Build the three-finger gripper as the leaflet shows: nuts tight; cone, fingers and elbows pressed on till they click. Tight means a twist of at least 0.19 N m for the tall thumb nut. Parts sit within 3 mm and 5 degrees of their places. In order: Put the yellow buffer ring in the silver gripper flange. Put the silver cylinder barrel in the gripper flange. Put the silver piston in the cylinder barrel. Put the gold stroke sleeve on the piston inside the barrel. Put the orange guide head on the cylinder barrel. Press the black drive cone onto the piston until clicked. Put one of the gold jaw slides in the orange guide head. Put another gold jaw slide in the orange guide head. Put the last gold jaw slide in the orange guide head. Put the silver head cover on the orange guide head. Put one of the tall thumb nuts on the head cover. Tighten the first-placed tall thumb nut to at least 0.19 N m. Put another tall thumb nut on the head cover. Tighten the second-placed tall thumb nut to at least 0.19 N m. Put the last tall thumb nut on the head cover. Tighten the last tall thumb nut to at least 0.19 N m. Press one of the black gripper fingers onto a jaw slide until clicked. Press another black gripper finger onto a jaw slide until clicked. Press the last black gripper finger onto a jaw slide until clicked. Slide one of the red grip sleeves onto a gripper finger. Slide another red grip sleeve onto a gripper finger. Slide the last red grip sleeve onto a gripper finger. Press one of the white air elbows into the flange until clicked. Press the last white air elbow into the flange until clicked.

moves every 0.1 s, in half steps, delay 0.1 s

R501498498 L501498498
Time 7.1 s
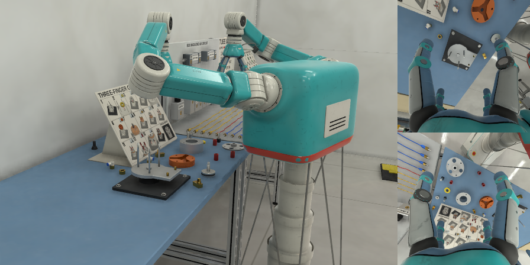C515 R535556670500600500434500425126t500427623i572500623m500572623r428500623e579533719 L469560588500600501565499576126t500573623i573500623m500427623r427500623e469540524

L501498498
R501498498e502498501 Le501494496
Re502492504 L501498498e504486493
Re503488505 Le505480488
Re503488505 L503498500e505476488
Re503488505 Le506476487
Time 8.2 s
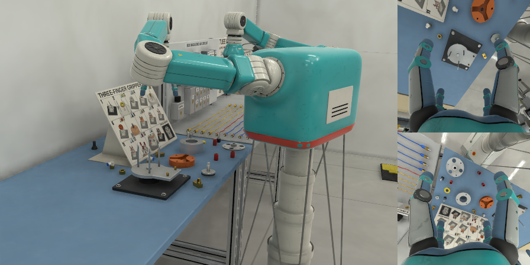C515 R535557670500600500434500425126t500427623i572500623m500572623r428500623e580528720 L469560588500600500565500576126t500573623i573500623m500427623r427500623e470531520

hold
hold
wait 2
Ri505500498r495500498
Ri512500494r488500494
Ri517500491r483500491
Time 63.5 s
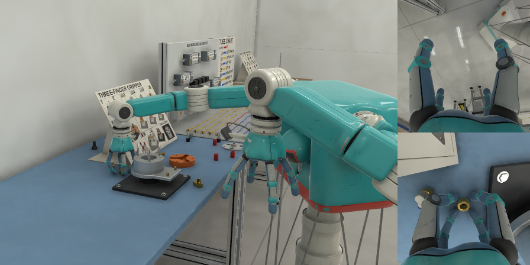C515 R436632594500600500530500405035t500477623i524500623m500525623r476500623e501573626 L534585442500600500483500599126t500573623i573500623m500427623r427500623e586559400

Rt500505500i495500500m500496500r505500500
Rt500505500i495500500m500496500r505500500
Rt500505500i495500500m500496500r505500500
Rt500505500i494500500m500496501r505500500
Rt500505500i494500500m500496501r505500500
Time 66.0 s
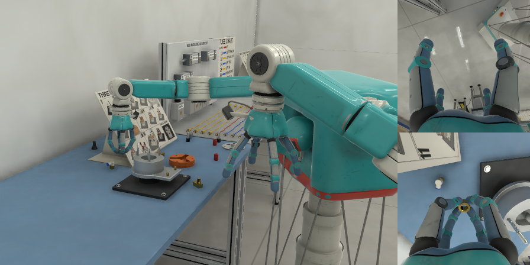C515 R436613594499600500530500405015t500488623i514500623m500516623r486500623e502564625 L534573442500600500483500599126t500573623i573500623m500427623r427500623e585550400

R502454501e504466490 L502456501e500462500
R500456500e504466490 L503456500e502460501
R502464501e502472491 L503462500e502466501
R502462501e504474490 L502460501e500466500
R503464500t500510495i485499492m500487494r515499493e505474488 L502466501e502466501
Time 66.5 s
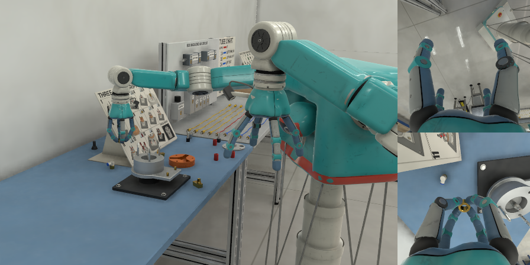C515 R436601594500600500530500405015t500488623i514500623m500516623r486500623e503555622 L534562442500600500483500599126t500573623i573500623m500427623r427500623e585539401

R501476498t500508496i487499494m500490495r512499494e504482490 L503478500e503474500
Ri487499494r512499494e502496494
R502498501i487499494m500489495r513499494 L500498500
Ri487499494r513499494
Ri487499494r513499494 L502494501
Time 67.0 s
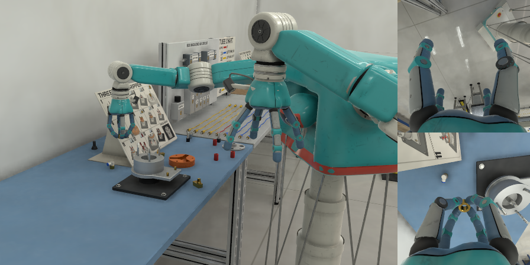C515 R436600594500600500531500405016t500487623i514500624m500516623r486500623e503553621 L534560442500600500483500599126t500573623i573500623m500427623r427500623e585536401

Ri487499493r513499494
R505492497500494500500i487499493r513499494
R513490491500484500500i487499494r513499494
R530484478502464501500i487499494r513499494
R548478462502440501500i487499494r513499494
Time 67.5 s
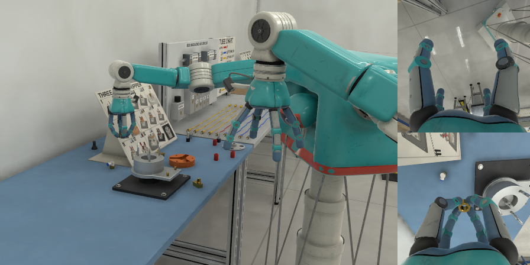C515 R438598592500600500539500408016t500487623i514500623m500516623r485500623e503553621 L534560442500600500483500599126t500573623i573500623m500427623r427500623e585536401

R566476448502420501500i487499494r513499494
R577478442503406500500i487499493r513499493
R578494440503402500500t500509496i486499493r514499493e503502518
R571516445503410500500t500510495i485499492m500487494r515499492e502502513
R554528459501434498500t500511494i483499491m500485492r517499491
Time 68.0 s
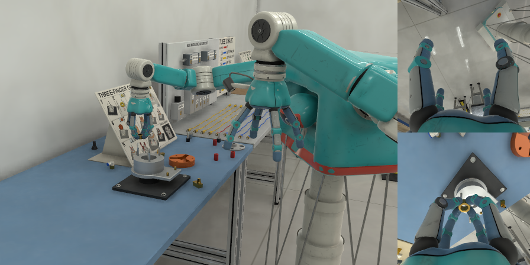C515 R455596578498600502593503463016t500487623i514500623m500516623r486500623e505557628 L534560442500600500483500599126t500573623i573500623m500427623r427500623e585536401

R532530475501460498500t500510495i485499492m500487493r515499492
R515520489500482500500t500508496i487498494m500489495r513498494
R505508497498494499500i487498493r513498493
Ri487498493r513498493
Ri487498494r513498494
